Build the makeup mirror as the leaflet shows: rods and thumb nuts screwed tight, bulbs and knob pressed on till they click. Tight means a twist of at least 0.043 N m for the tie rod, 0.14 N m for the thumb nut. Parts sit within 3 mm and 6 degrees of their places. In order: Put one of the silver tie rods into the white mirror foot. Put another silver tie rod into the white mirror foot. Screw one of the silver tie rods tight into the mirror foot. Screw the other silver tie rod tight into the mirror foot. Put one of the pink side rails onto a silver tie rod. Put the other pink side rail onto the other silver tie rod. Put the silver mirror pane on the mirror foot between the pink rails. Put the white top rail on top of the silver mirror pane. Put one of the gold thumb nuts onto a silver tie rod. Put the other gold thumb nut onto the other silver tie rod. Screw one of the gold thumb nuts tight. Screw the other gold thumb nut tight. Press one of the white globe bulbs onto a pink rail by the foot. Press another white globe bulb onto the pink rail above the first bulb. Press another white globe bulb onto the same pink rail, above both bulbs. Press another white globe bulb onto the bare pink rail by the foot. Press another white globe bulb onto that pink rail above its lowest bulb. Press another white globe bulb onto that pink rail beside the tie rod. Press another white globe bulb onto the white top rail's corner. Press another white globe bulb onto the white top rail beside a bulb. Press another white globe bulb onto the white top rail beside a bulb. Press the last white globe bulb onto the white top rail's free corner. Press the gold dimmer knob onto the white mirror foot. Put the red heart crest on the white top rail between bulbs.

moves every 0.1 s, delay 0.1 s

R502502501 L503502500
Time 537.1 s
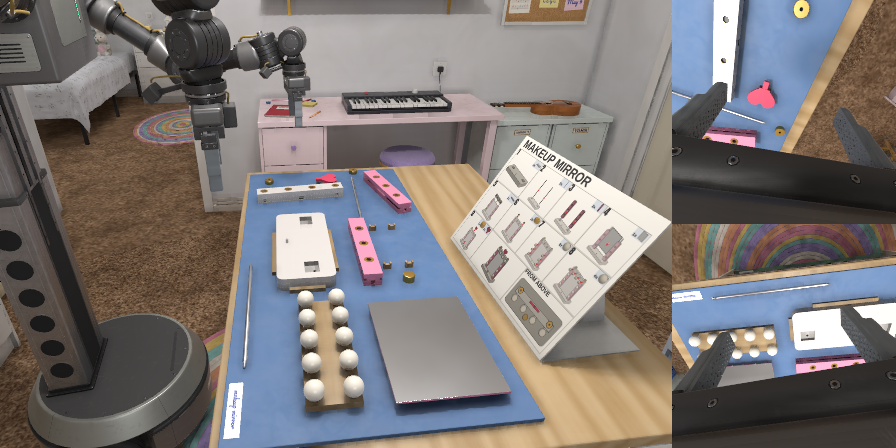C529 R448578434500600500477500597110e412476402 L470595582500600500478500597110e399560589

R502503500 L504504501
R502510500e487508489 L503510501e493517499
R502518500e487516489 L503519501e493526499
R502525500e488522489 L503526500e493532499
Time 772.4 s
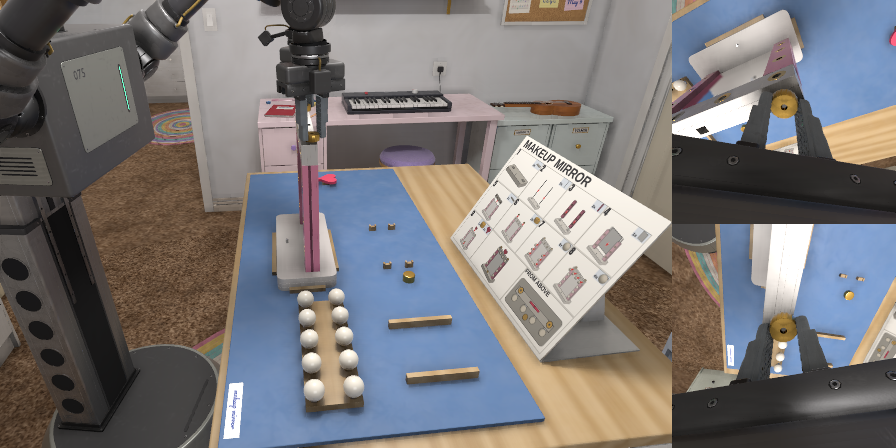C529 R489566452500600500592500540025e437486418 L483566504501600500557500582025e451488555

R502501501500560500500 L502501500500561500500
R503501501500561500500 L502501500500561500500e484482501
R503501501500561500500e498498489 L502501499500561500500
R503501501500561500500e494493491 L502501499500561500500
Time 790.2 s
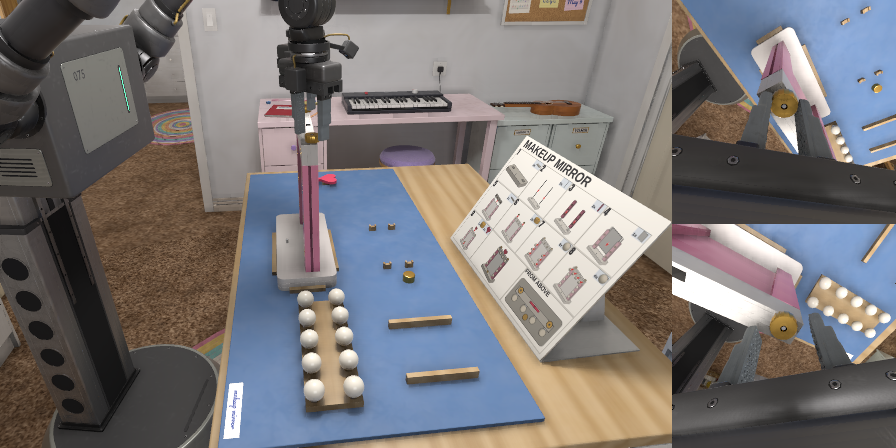C529 R489564452501600500574499432050e440490416 L483566504500600499582500443025e444481551

R503487499500501501504e484481498
R503493492501507500500e488487485
R504500482503514499500e491493468
R504508472505522499500
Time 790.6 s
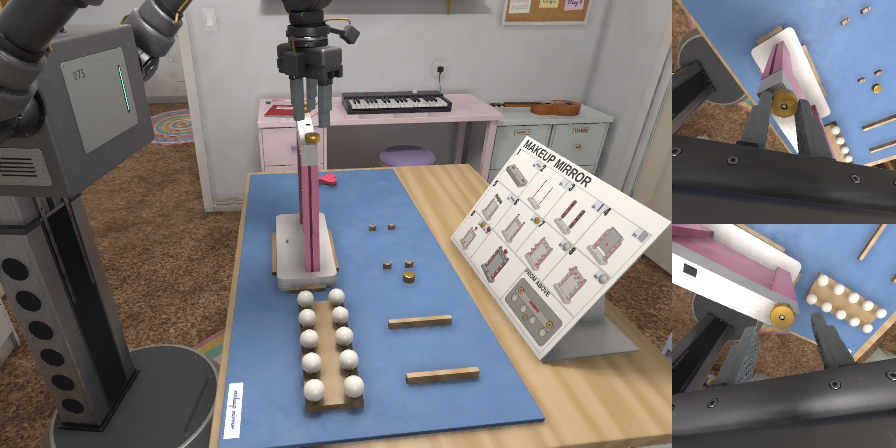C529 R489559450501600500571500430054e437486417 L483566504500600499582500443025e444481551

R505513467506529498500
R506518466506532499500
R505521467507533499500
R504526469508533500500
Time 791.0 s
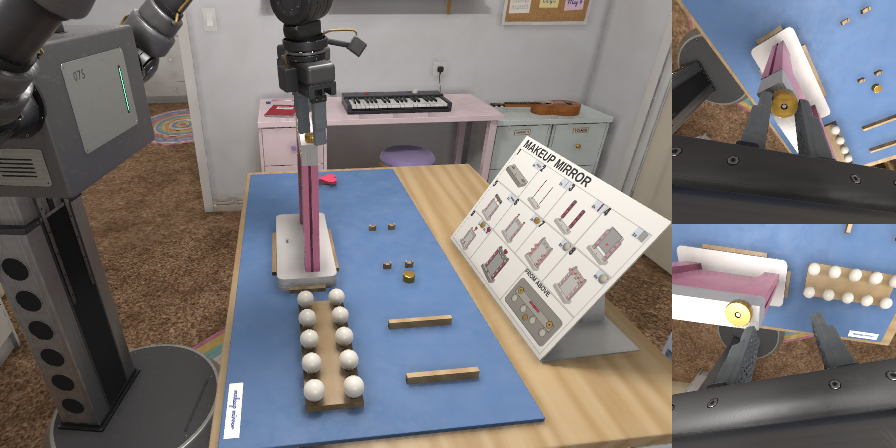C529 R490563438505600507540504409054e437491399 L483566504500600499582500443025e444481551

R503528471508532500500
R504531472508533501500
R504532472509532502500
R504533472510532502500e483523454
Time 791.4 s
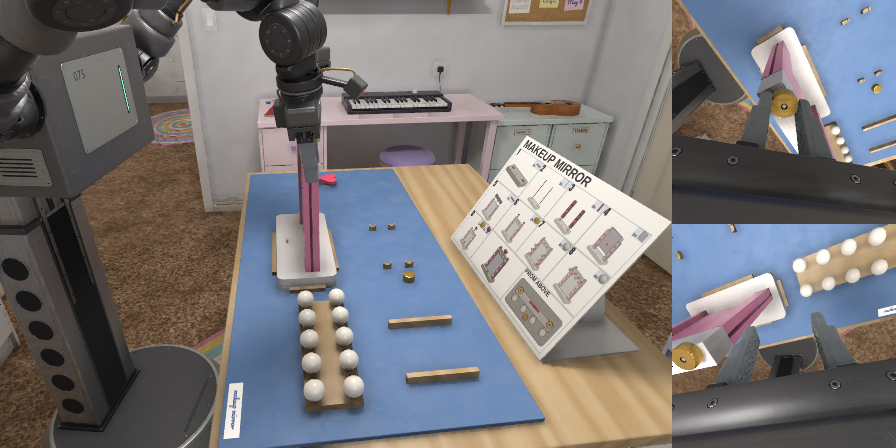C529 R491574425510598515494515401054e437502380 L483566504500600499582500443025e444481551

R503533471510532503500
R502532471510532504500
R502531471511532504500
R503530471511531504500
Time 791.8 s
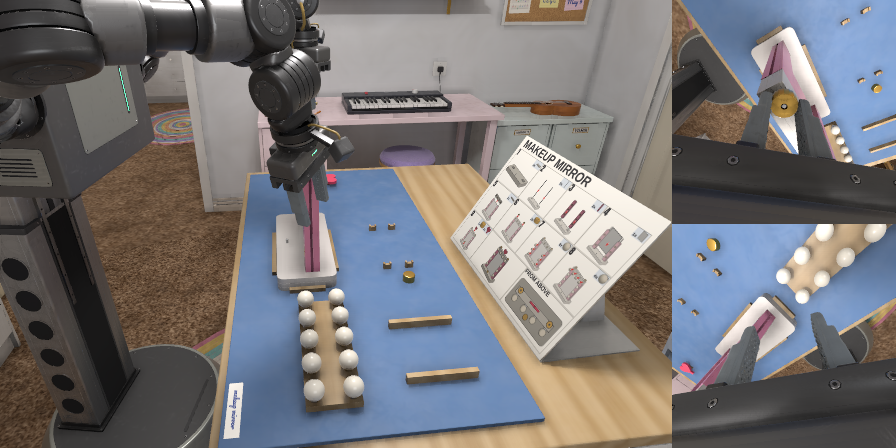C529 R491587414515596523451527417054e433514364 L483566504500600499582500443025e444481551

R504531470511531505500
R504532469511531505500
R503531470512531506500
R503532470513531506500e472522472
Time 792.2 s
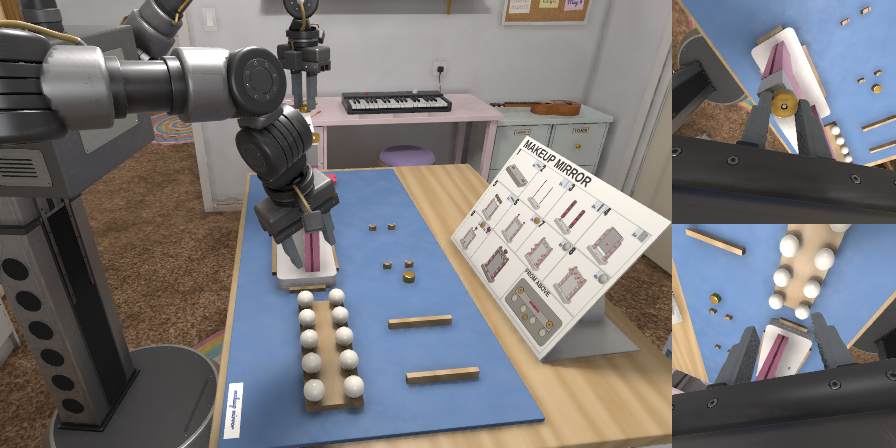C529 R492599401521593530419533452054e427526352 L483566504500600499582500443025e444481551

R504533470513530507500
R504533471513529508500
R504531471514529509500
R503531471515529509500
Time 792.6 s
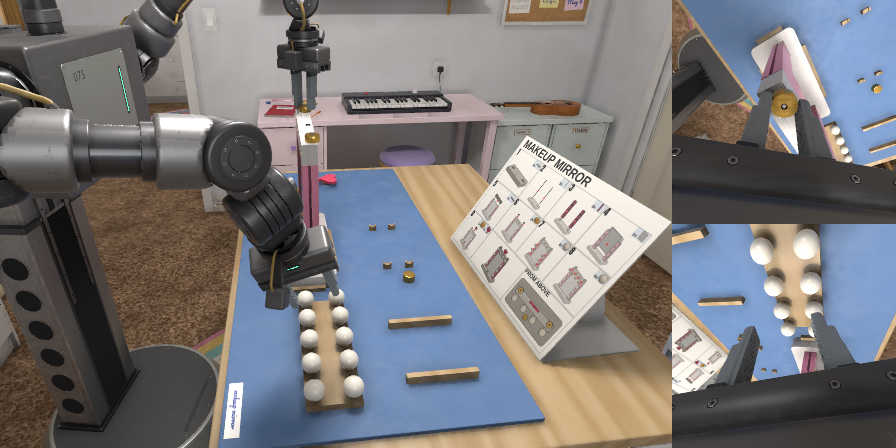C529 R492611389526589537404529497054e420537345 L483566504500600499582500443025e444481551

R503531471515529509500
R503531472514528508500
R503530473513527508500
R503525477511522507500
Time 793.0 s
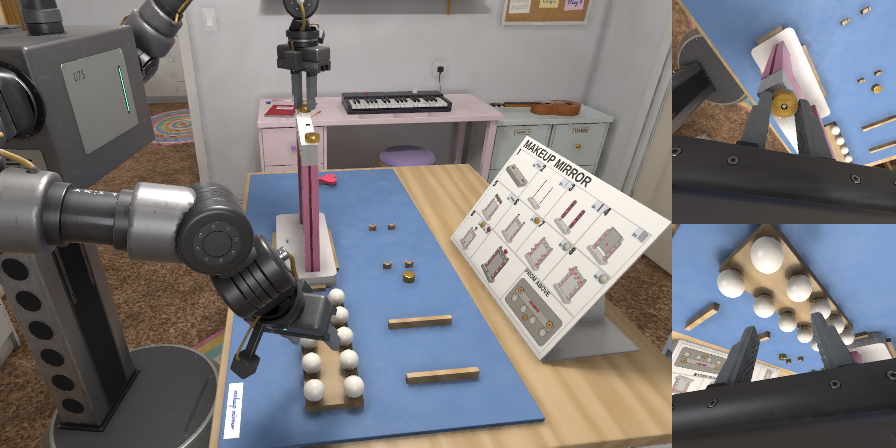C529 R493623378531585543409513540054e415548340 L483566504500600499582500443025e444481551

R503517484508515504500
R503510492504508502500
R502505497501503501500
hold
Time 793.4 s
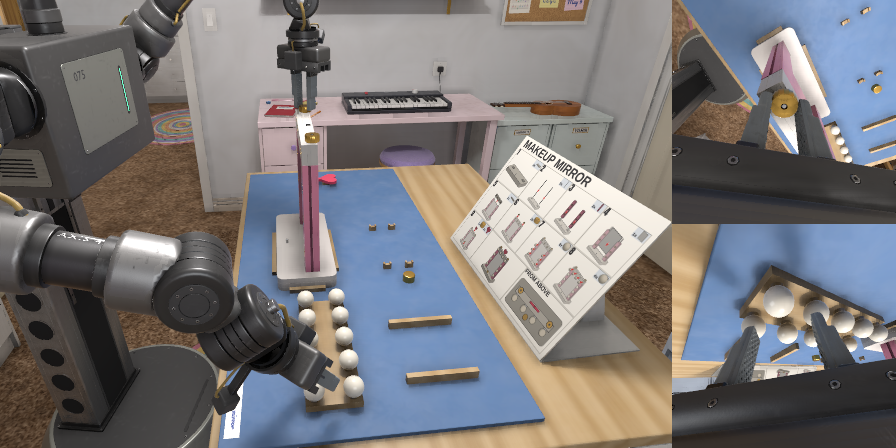C529 R493630371536582545421500562054e412554339 L483566504500600499582500443025e444481551

hold
hold
hold
R503503499
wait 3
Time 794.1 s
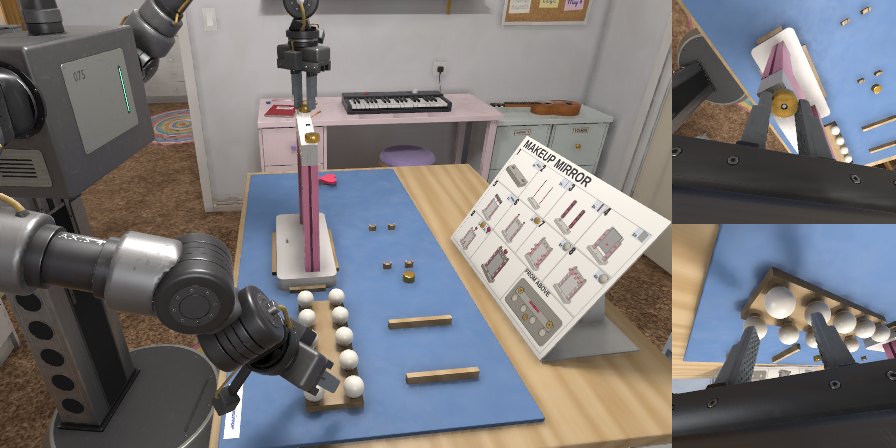C529 R493630371536582545421500562054e412554339 L483566504500600499582500443025e444481551

R501511499500500500494
R501519498
R501522498
R501518498500501501460
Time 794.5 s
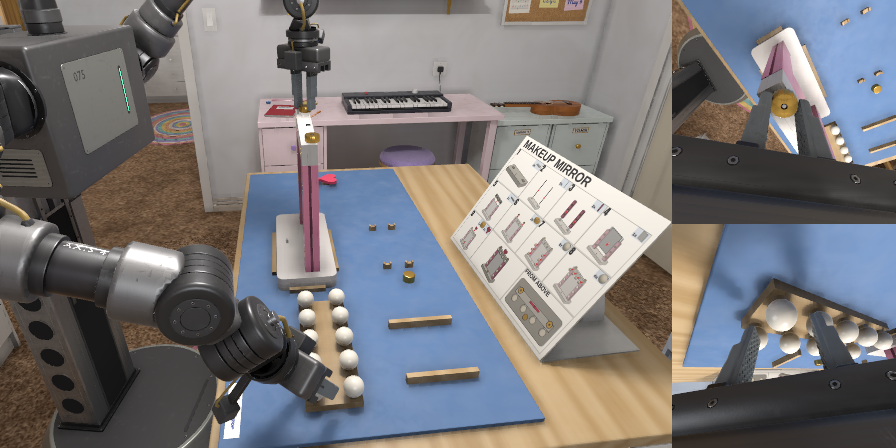C529 R493635370536582545421501562048e412555339 L483566504500600499582500443025e444481551

R501513499500501501460
R502506499500500500466
hold
hold
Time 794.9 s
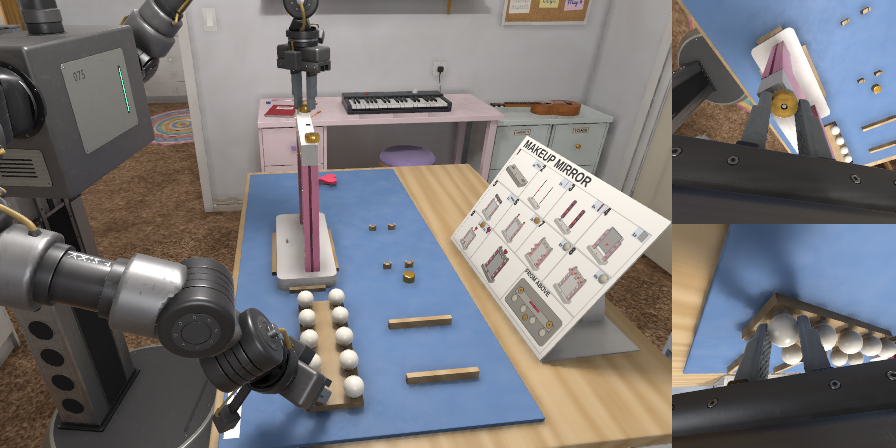C529 R493638370536582545422500562028e413558340 L483566504500600499582500443025e444481551

R502492499e488488491
R501479500e484482489
R500468507499498498500e479479487
R497467518499496495500e475482485
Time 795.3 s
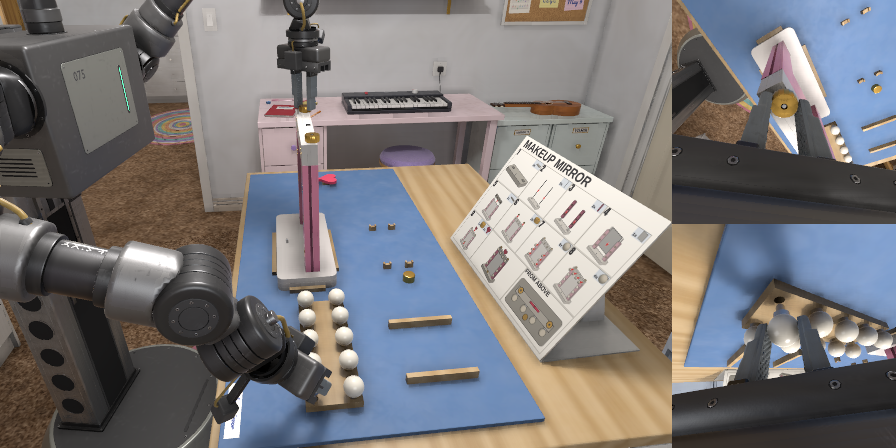C529 R493632370536582545422501562028e412555339 L483566504500600499582500443025e444481551

R493476535498492489500e470490484
R489488550496489484500e471498485
R486496558496487482500e473504488
R486497559496486481500e479504491
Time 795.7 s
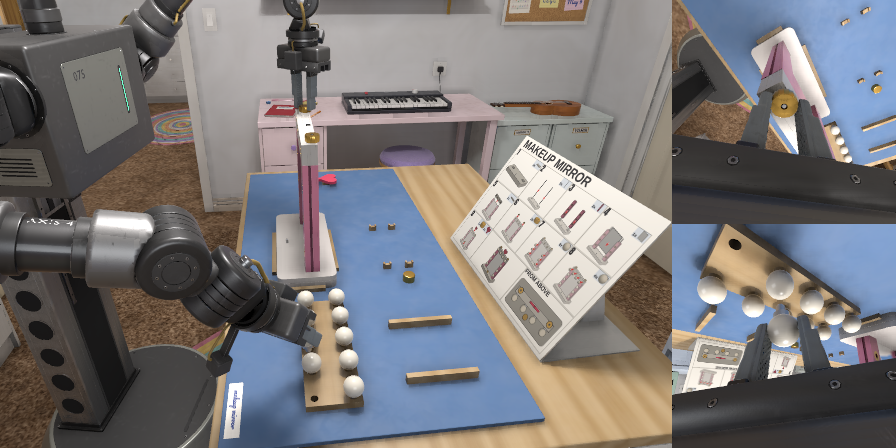C529 R488623386544577546416518552028e405551335 L483566504500600499582500443025e444481551

R485498558496486481500
R485496558496486481500
R484497559496486481500
R485497560496486481500
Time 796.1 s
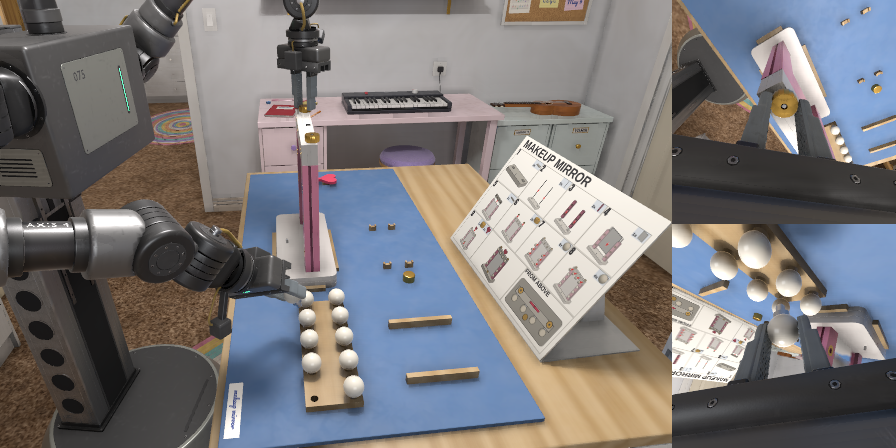C529 R481621410554566551416544533028e403555334 L483566504500600499582500443025e444481551

R485497560496487481500
R485498560496488480500e511521509
R484498559495489480500
R484497559494490480500
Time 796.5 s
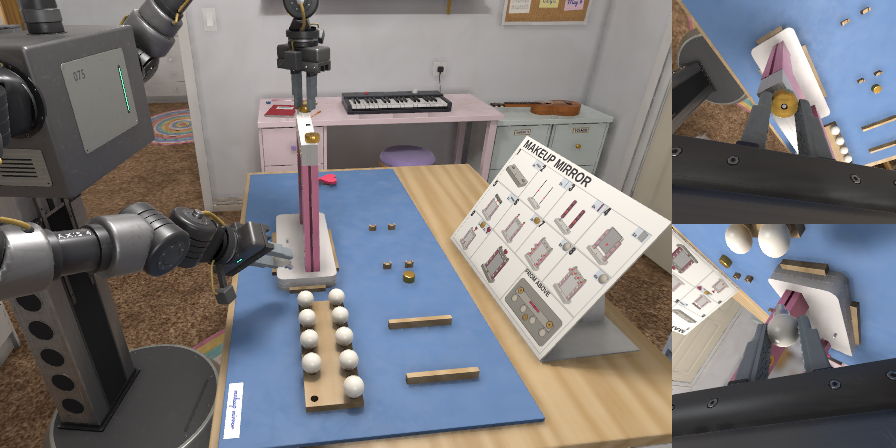C529 R474619435561554558428567515028e409563338 L483566504500600499582500443025e444481551

R485499560493491479500
R487502561492492479500
R490506561492493478500e507574544
R492509561492494478500e496584555
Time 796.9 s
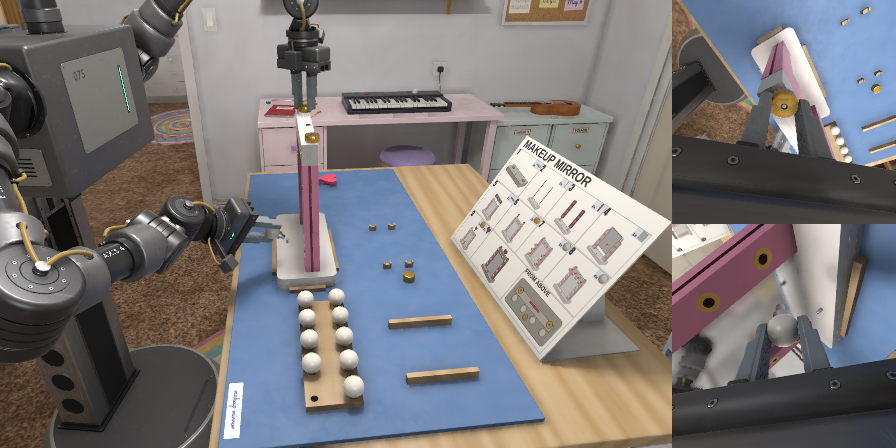C529 R467618460568541561450586498028e417581349 L483566504500600499582500443025e444481551

R493513560491495478500e483589564
R493515559491496478500e474583569
R493515558491497478500e472570570
R495513556492497479500
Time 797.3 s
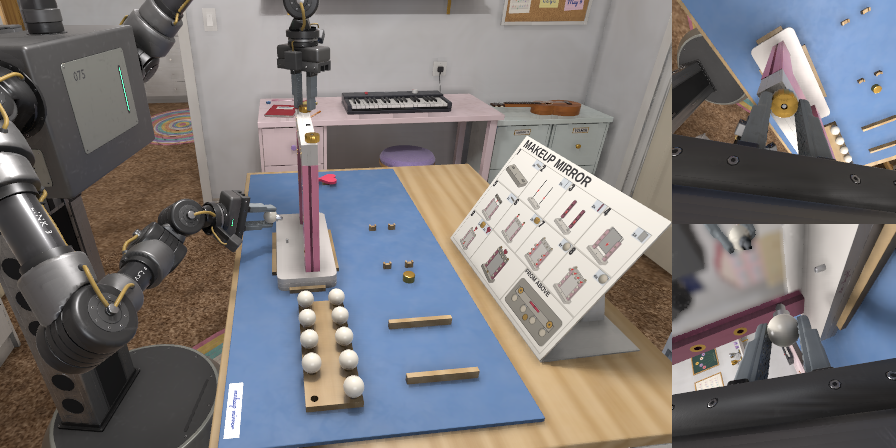C529 R463623485573527563479596484028e415612373 L483566504500600499582500443025e444481551

R501511548493497482500
R509508537495497487500
R516506521497498492500
R519504508
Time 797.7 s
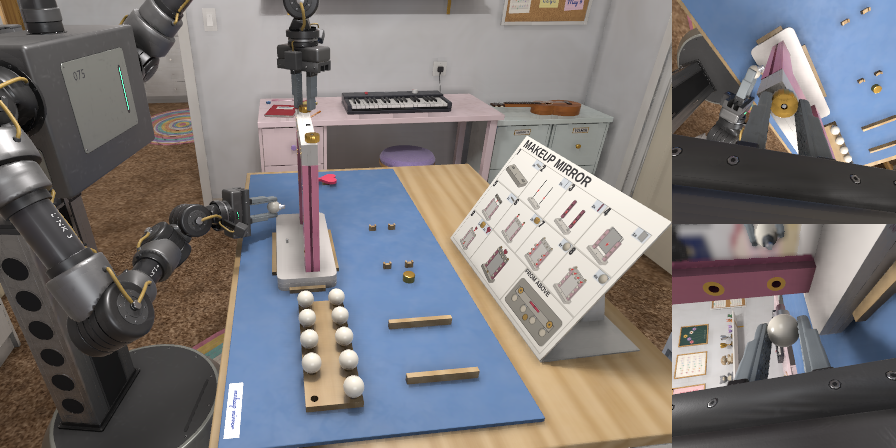C529 R464626503576516563501597475028e411625394 L483566504500600499582500443025e444481551

R519503501
R517502501
R511502501
hold
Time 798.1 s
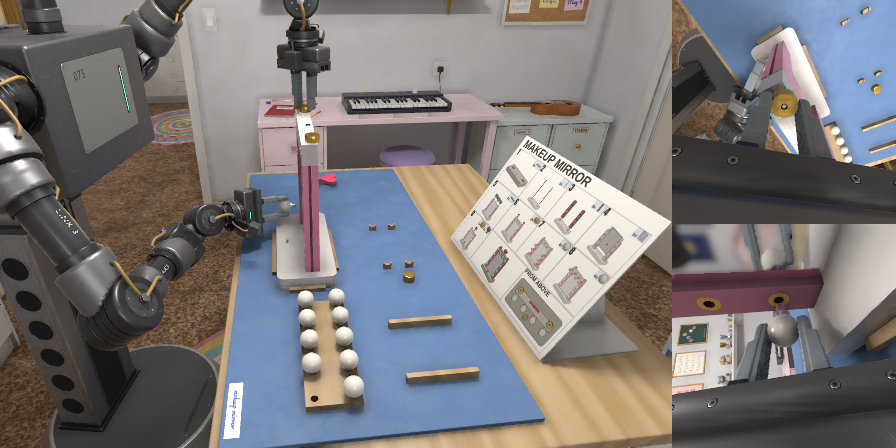C529 R470627504576515564503597474028e415623396 L483566504500600499582500443025e444481551

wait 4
R501502501
hold
hold
hold
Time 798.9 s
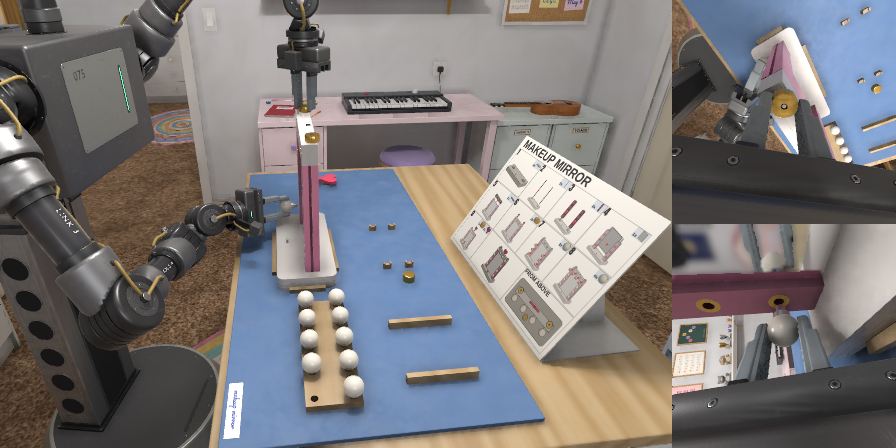C529 R470627504576515564503597474028e416623396 L483566504500600499582500443025e444481551

R503501500
R505501500
R507501499
R507502499
R507503500
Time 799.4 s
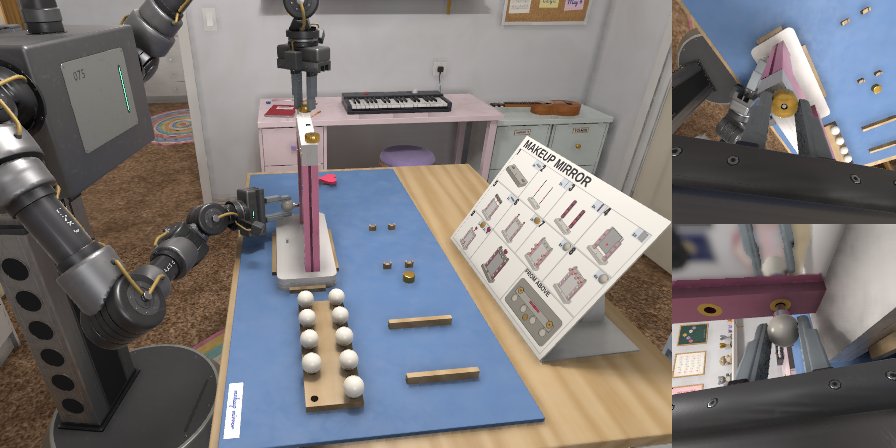C529 R472626504576515564503597474028e416623396 L483566504500600499582500443025e444481551

R507503501
R507502501
R507502501
R506502501
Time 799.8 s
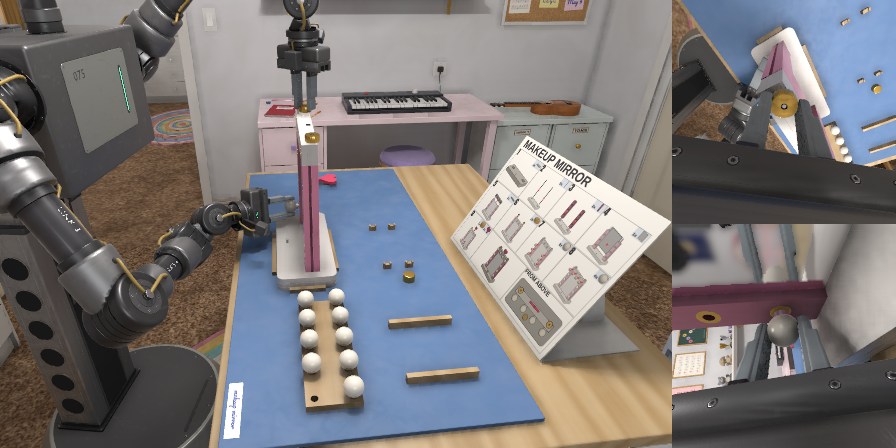C529 R474626504576515564503597474028e417622396 L483566504500600499582500443025e444481551

hold
R502502500
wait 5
R501502500500500500522
hold
R500502500
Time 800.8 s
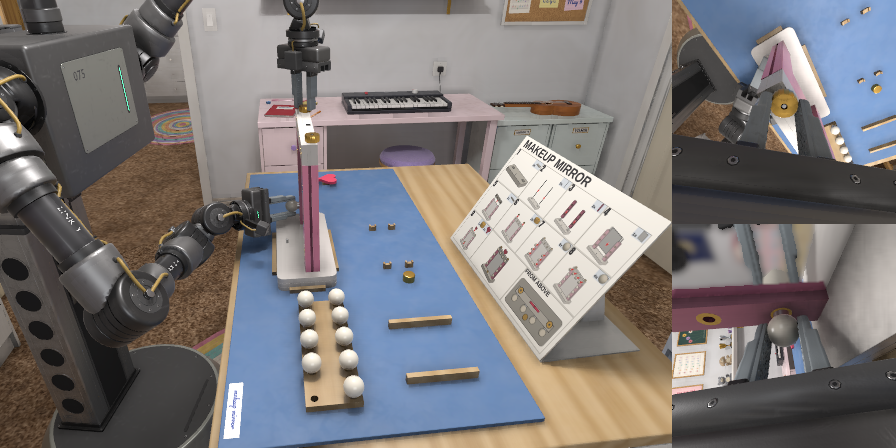C529 R474626504576515564503597474028e418622396 L483566504500600499582500443025e444481551

R498502499
R491502499
R483502498
R479502498
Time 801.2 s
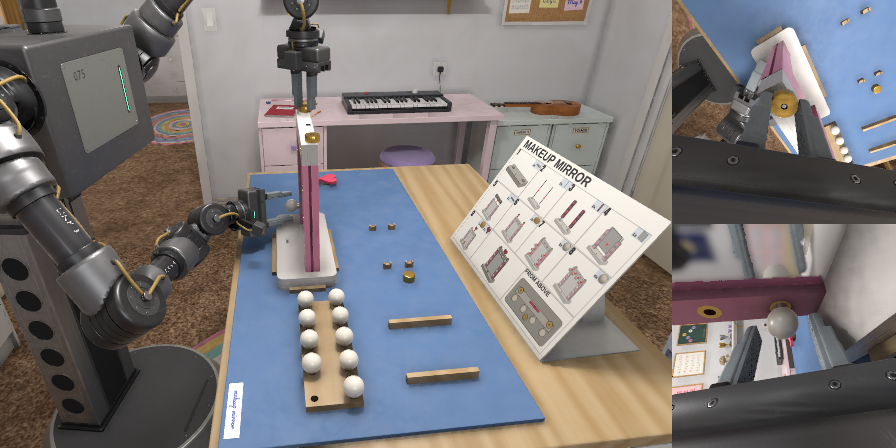C529 R471626504576515564503597474050e416622396 L483566504500600499582500443025e444481551

R481502496500501501504
R491499487502501504500
R500494474504502509500
R507488457506504514500e502483462
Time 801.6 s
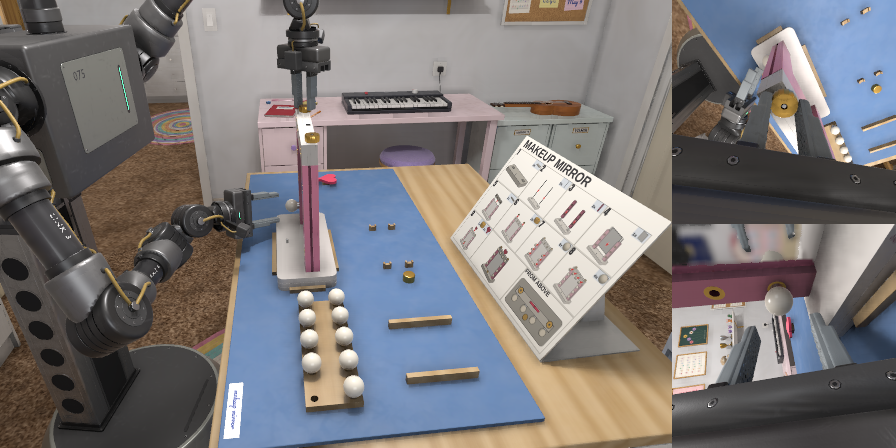C529 R464625500576517563499597476054e411625394 L483566504500600499582500443025e444481551

R509485446508505518500
R510483440509505520500
R510483440509505521500
R510483441508505521500e514420435
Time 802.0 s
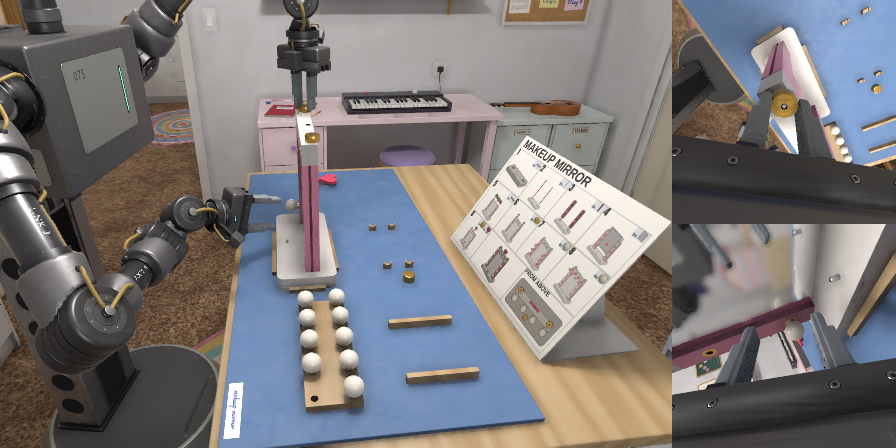C529 R467619478574529560473595488054e415612373 L483566504500600499582500443025e444481551

R510483439509505522500
R509484438509505522500
R509486437508506523500
R512490436508507523500
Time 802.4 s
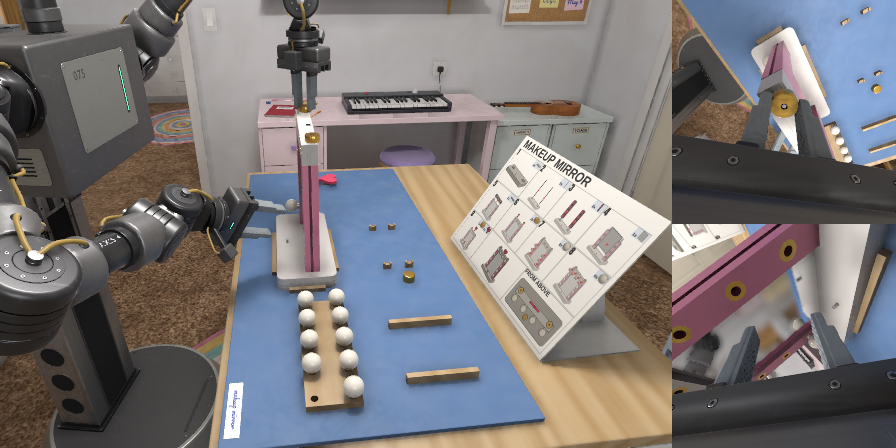C529 R470611453568543559446584502054e418578348 L483566504500600499582500443025e444481551

R517497437508508523500e466447470
R523506438507510522500
R528514440505512522500
R531521444505512521500
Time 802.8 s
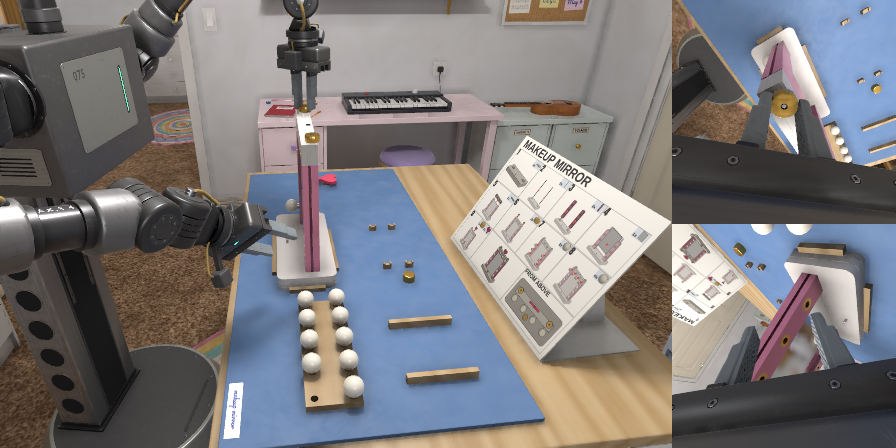C529 R477610427560556556424562519054e407556336 L483566504500600499582500443025e444481551

R533523446505513520500
R532522446504513519500
R532519445504513519500e501489500
R531519445504513519500
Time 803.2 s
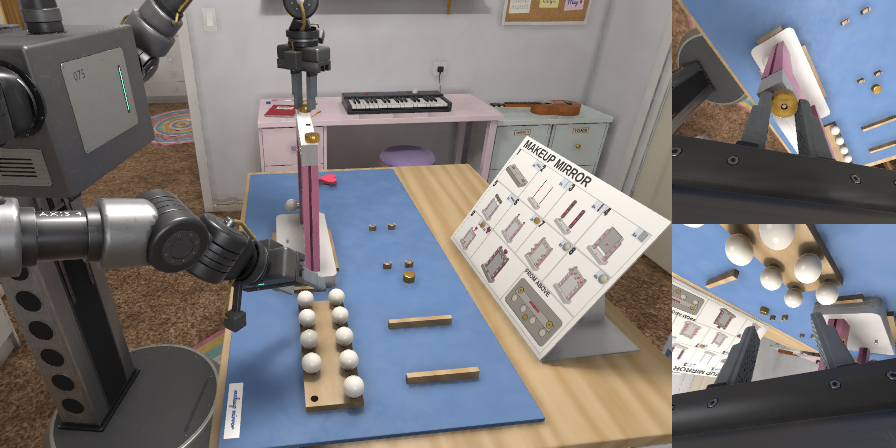C529 R489618405552569551415537537054e406553336 L483566504500600499582500443025e444481551

R531521444504513519500
R531523446504513519500
R530522449503513518500
R525518460502510515500
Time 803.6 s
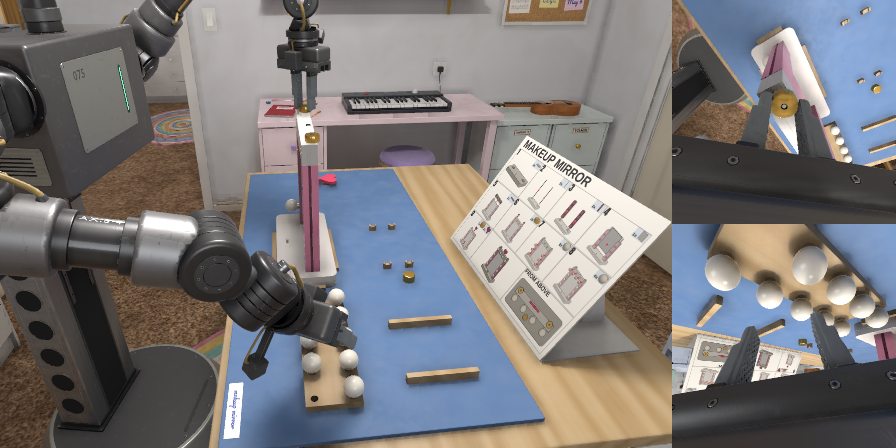C529 R501626382541578547417511554054e415552340 L483566504500600499582500443025e444481551

R519514471501507511500
R512509484
R506505493500502502500
hold
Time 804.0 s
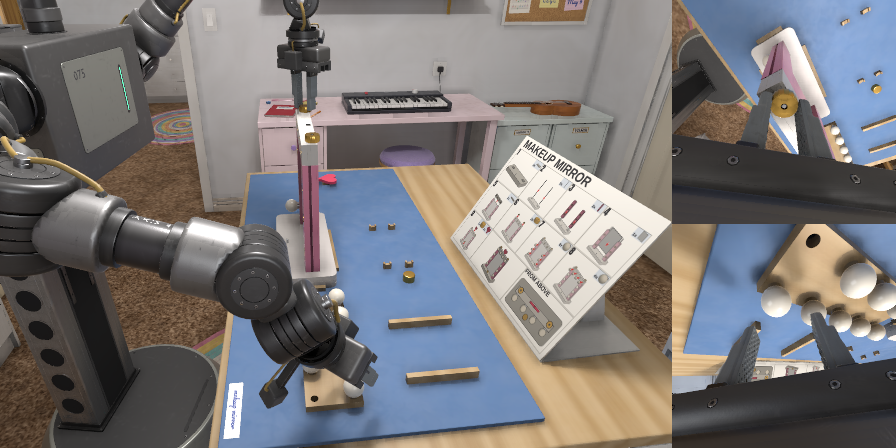C529 R507630372535582545421500561054e426553349 L483566504500600499582500443025e444481551

hold
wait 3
R503503498
hold
hold
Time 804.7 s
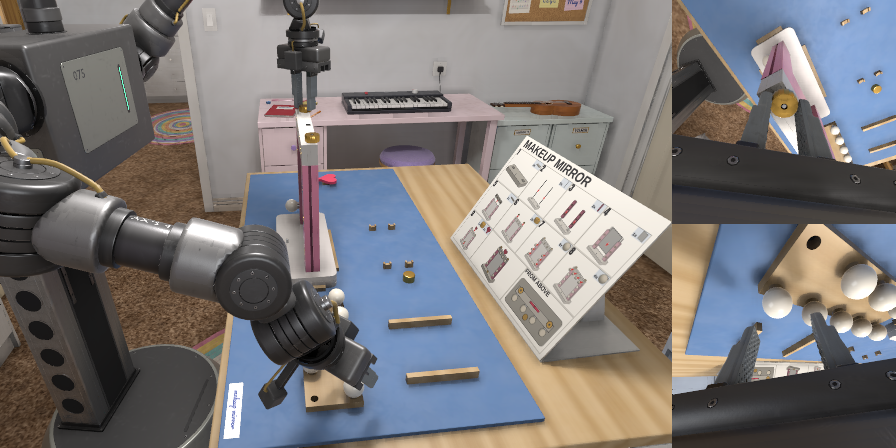C529 R507630372535582545421500562054e426553349 L483566504500600499582500443025e444481551

hold
R503512499500500500494
R503521499
R503524499
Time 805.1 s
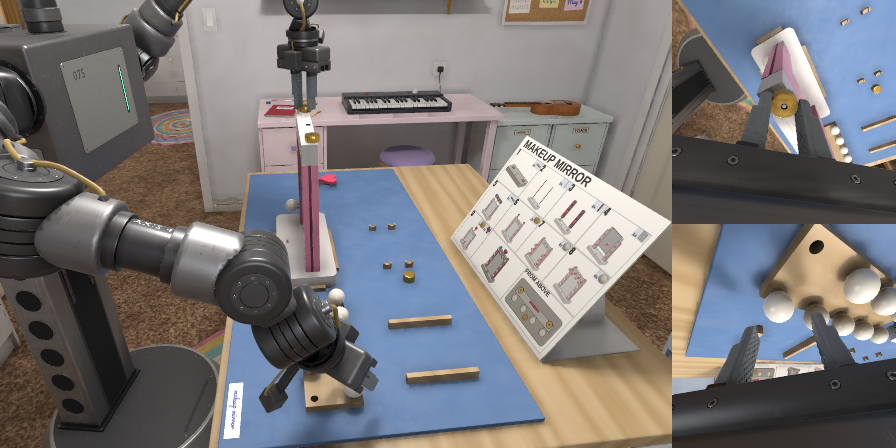C529 R507632372535582545421500562054e426554349 L483566504500600499582500443025e444481551

R504520498500500500460
R504514498500500500460
R503508499500500500466
hold
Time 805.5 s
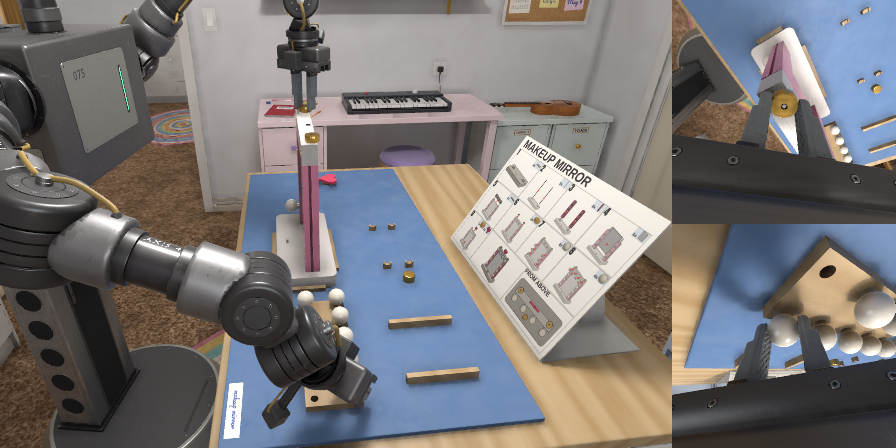C529 R508638372535582545421500562028e428558351 L483566504500600499582500443025e444481551

hold
R502493499
R501480500e484476483
R499467507e479472480
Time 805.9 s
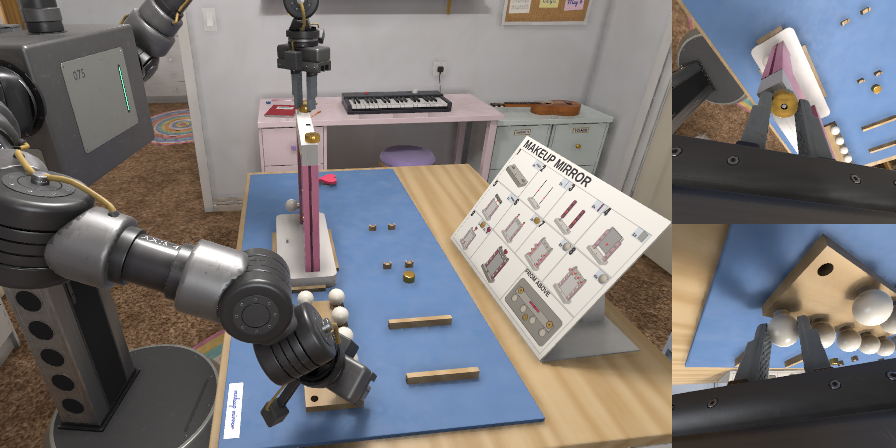C529 R508635372536582545421500562028e427558350 L483566504500600499582500443025e444481551

R493466516e475474478
R485474532
R476485546500499500500
R472493553500498498500
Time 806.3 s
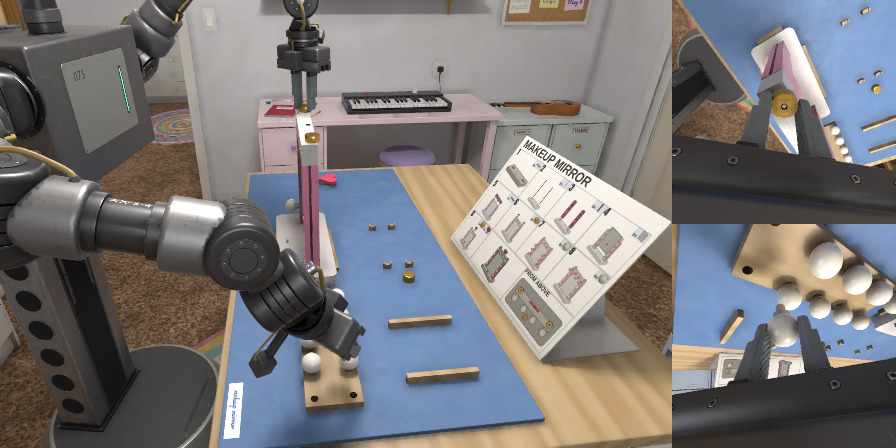C529 R502623381536582545422500562028e422549345 L483566504500600499582500443025e444481551

R472494554500495494500
R473495555501491488500
R474494556501488483500e474505485
R477495558500486480500e482505490
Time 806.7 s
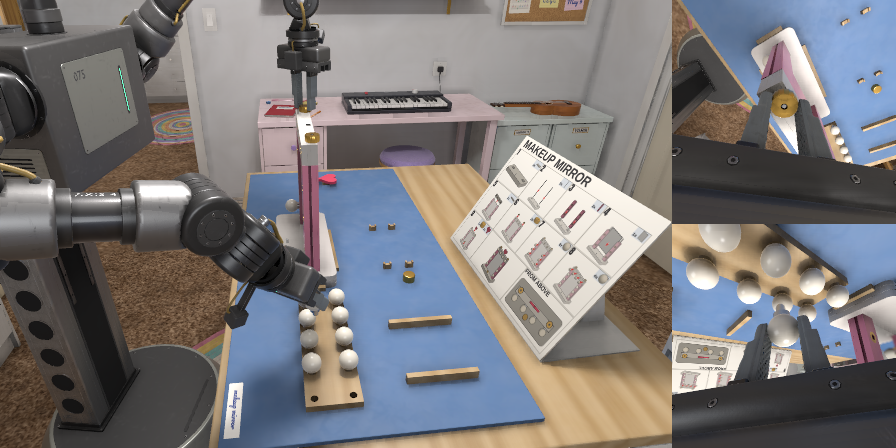C529 R490620404542578548417511555028e414551340 L483566504500600499582500443025e444481551

R481494560499486477500
R484495561498486475500
R485495561498487475500
R484496562497488475500
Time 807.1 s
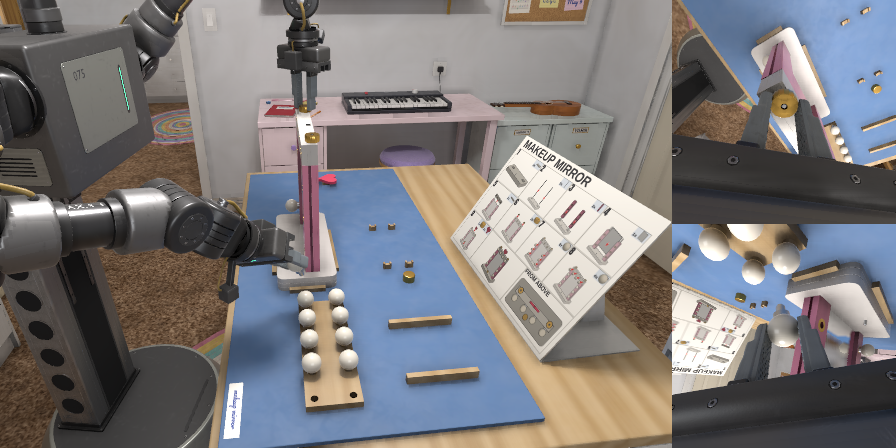C529 R482617428555563555416540538028e412556339 L483566504500600499582500443025e444481551

R484497561496489474500e510535513
R484496561495490474500e512543519
R484495560495492474500e510556526
R486495558494494474500e504570534
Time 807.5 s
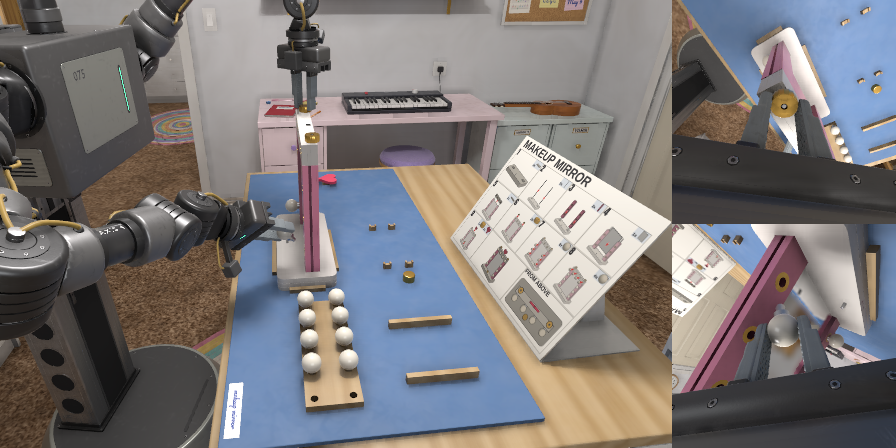C529 R474614453565545561432569522028e418570346 L483566504500600499582500443025e444481551

R488496555494496474500e495582543
R488496554494496475500e484590554
R488496554494497475500e474591564
R488496555493497474500e469583571
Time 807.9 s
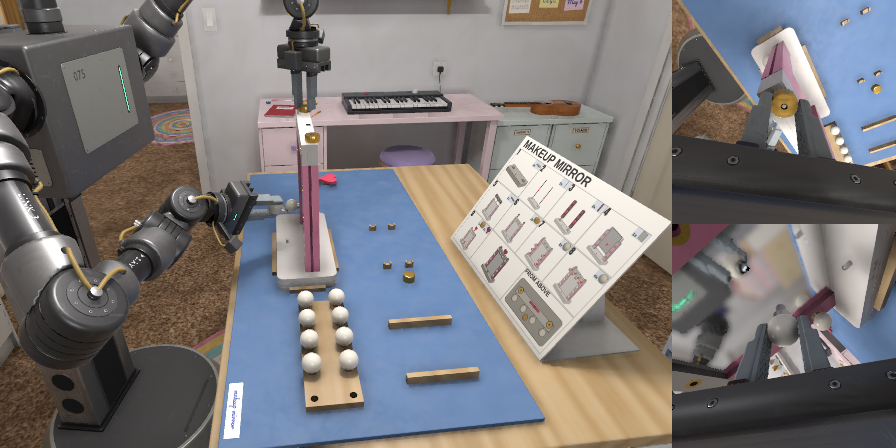C529 R467612476573526563459590511028e420598363 L483566504500600499582500443025e444481551

R488497556493497473500e469568573
R493497551494498476500e476548563
R500497543496498481500e487529549
R509499529497498487500e498513531
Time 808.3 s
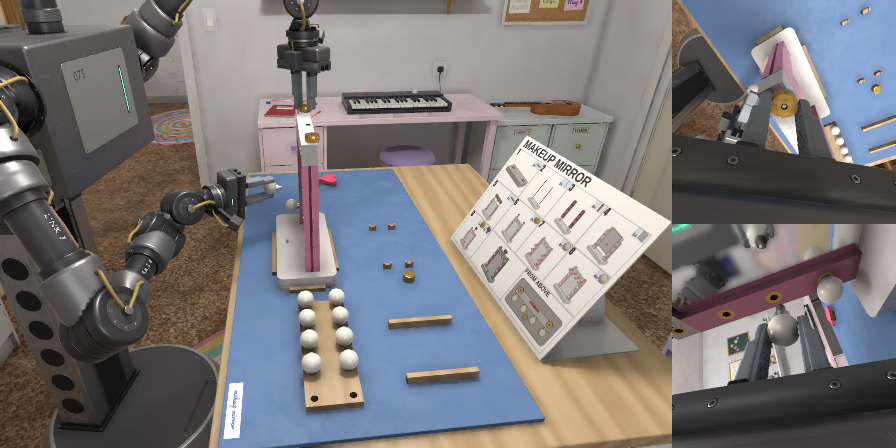C529 R463609498576505565492600502028e412623388 L483566504500600499582500443025e444481551

R516501515e505502515
R520502505e508496505
R519502502e507496503
R514503501e503499503
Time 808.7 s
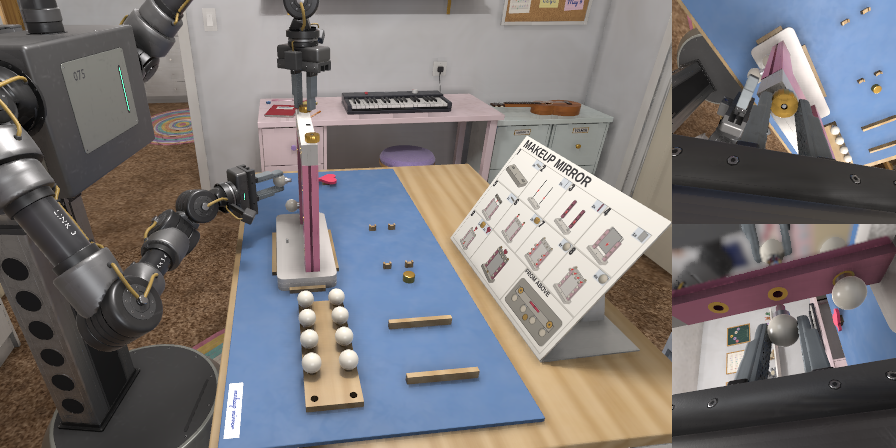C529 R468609503575500566500600500028e415624395 L483566504500600499582500443025e444481551

Re499501503
hold
hold
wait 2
R502502501
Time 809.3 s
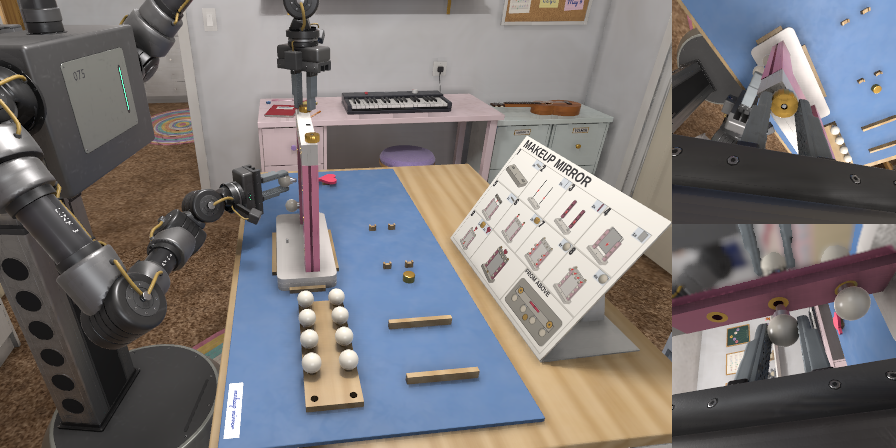C529 R471609504575501566500600500028e417622395 L483566504500600499582500443025e444481551

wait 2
R501502501
R502501500
R504501500
R506501499
R506501500
R507501500
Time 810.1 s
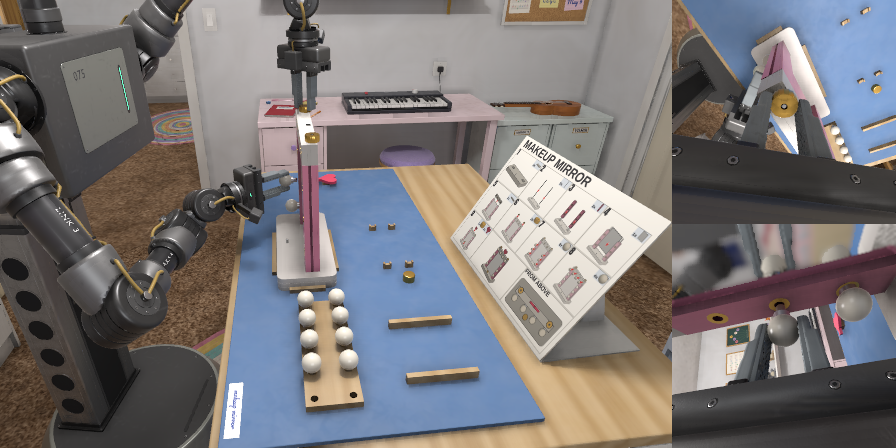C529 R471609504575501566500600500028e417622395 L483566504500600499582500443025e444481551

R507501501
R508502501
R507502500
R506502500
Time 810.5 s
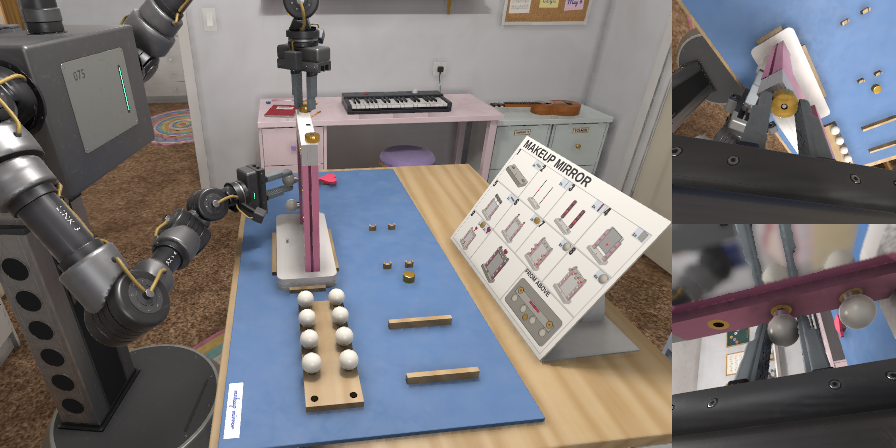C529 R473609504575501566500600500028e419621395 L483566504500600499582500443025e444481551

hold
hold
R503502500500501500522
hold
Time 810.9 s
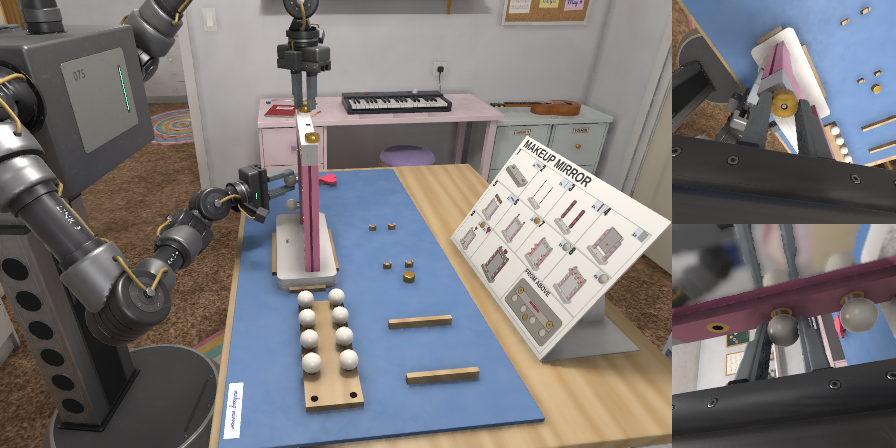C529 R474609504575500566500600500028e419620395 L483566504500600499582500443025e444481551

R502502499
hold
R499502500
R491502499
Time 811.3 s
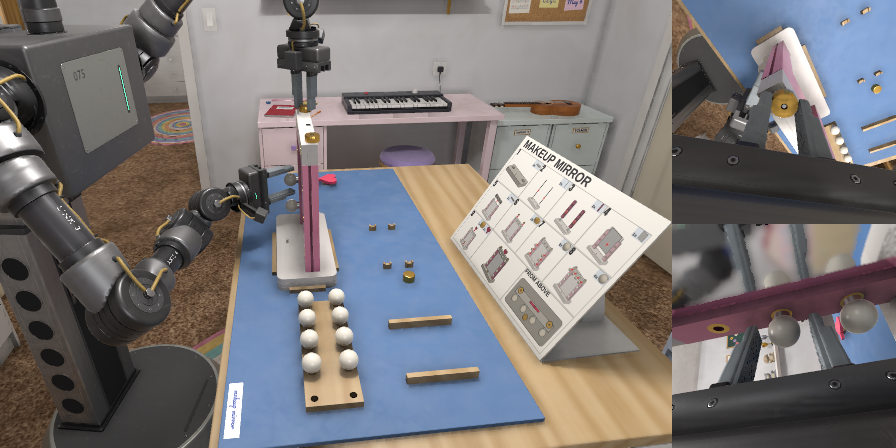C529 R474609504576500565500600500050e419621395 L483566504500600499582500443025e444481551

R483502498
R480502497
R482502496500499501504
R491504487500499504500
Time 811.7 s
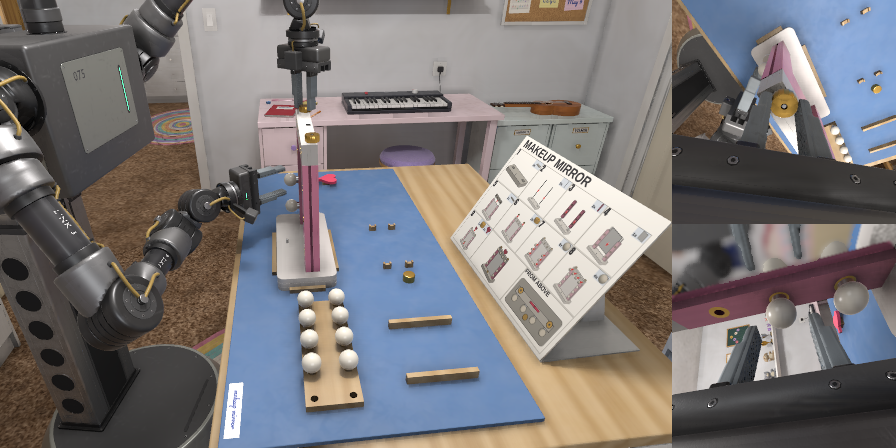C529 R468609503576501565500600500050e414624395 L483566504500600499582500443025e444481551

R501506476501499509500e499490473
R507507461502498515500e508473453
R510507450502496519500
R511508443502496522500
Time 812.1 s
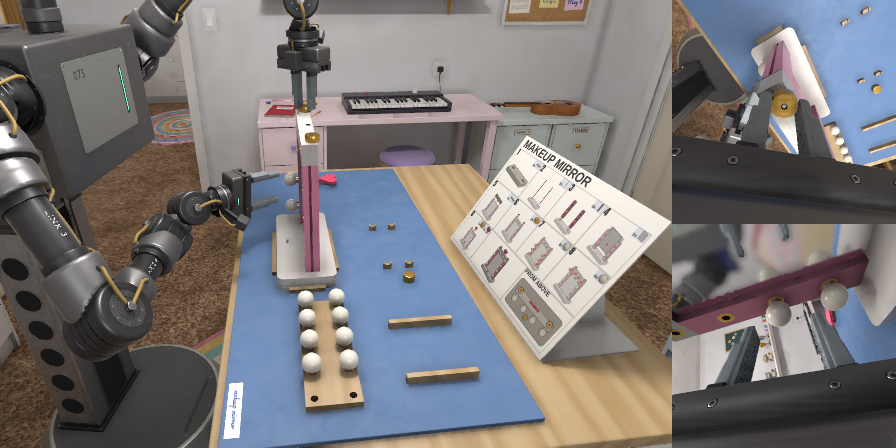C529 R466610494574509567488599501054e415618384 L483566504500600499582500443025e444481551

R511508442503496523500
R511508440502497524500
R511510440502497524500e490427446
R514513440501498524500
